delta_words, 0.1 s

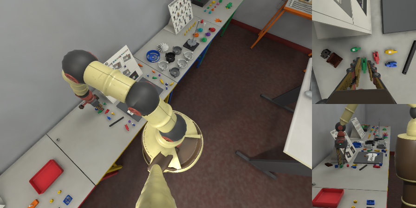R -463 931 376, 1 100 0, 78 -1 -63, 22. Camera 973, 1 91 41, 100 -1 0

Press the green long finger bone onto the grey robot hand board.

R down 5 near 1
